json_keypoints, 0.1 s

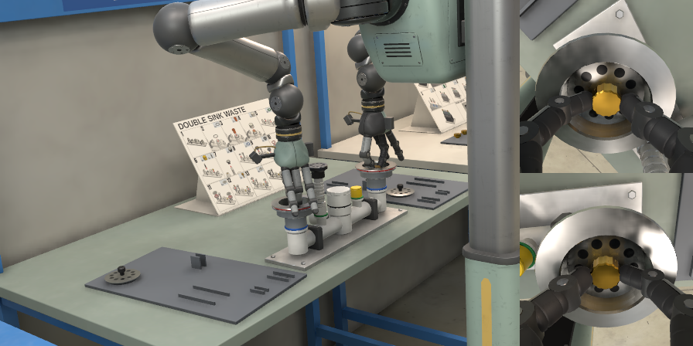R 337 -209 144, 1 0 -100, -1 -100 0, 19, tips 0 -20 144, 23 89 140, 0 17 146, -23 90 139. L 336 142 145, 0 0 -100, 81 -58 0, 19, tips 0 19 144, 23 -90 140, 0 -17 146, -23 -86 142. Base. Camera -706 1397 641, 65 -72 -25, -75 -65 -9
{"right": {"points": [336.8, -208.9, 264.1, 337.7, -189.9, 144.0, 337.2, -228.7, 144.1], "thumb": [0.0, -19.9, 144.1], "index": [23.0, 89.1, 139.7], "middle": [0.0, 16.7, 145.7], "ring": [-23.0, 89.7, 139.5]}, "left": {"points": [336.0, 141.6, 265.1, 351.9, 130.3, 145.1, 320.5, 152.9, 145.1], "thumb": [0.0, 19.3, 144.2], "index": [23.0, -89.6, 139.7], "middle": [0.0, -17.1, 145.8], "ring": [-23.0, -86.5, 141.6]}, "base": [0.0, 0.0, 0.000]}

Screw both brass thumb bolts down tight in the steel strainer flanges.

{"right": {"points": [337.6, -208.5, 264.2, 343.4, -198.3, 144.2, 332.2, -219.8, 144.2], "thumb": [0.0, -5.9, 138.8], "index": [23.0, 84.1, 142.7], "middle": [0.0, -5.4, 135.4], "ring": [-23.0, 86.7, 141.5]}, "left": {"points": [336.5, 142.0, 265.4, 341.6, 131.3, 145.4, 331.4, 152.8, 145.4], "thumb": [0.0, 5.5, 139.4], "index": [23.0, -89.1, 140.3], "middle": [0.0, 5.1, 136.3], "ring": [-23.0, -89.3, 139.7]}, "base": [0.1, -0.1, 0.000]}
